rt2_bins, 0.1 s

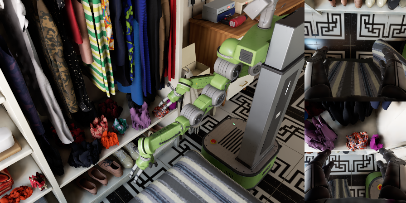R 393 335 159, 52 0 -85, 0 -100 0, 119, tips 18 -68 147, 18 67 147, -18 67 147, -18 -67 147. L 143 774 89, 19 0 -98, 0 -100 0, 126, tips 18 74 147, 18 -74 147, -18 -74 147, -18 74 147. Camera -544 1252 1262, 59 -49 -64, -67 -75 -5

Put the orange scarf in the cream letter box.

0 128 128 120 128 128 128 15 128 128 128 128 128 128 128 128 128 128 128 128 128 128 120 128 128 128 0 128 128 128 128 128 128 128 128 128 128 128 128
